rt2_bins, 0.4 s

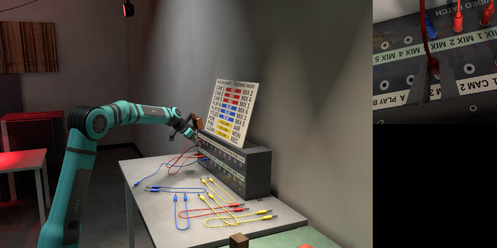R 697 614 163, 66 13 -74, -19 98 0, 14. Camera 390 -941 604, 15 97 -20, 99 -15 -1

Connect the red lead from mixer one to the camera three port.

0 147 132 128 128 128 128 255
